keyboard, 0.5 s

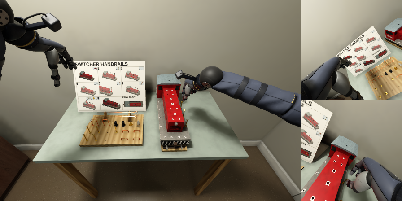R 166 406 498, -17 98 6, 9 -5 100, 6, tips 15 32 125, 15 62 125, 6 44 74, -10 40 66, -21 39 59. L -298 220 398, 0 100 0, 2 0 -100, 96, tips 15 12 123, 21 -106 124, 4 -106 125, -13 -107 122, -28 -104 102. Base. Camera 1373, 0 65 76, 100 0 0

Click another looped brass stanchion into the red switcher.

R> a31 r27 s14 j2
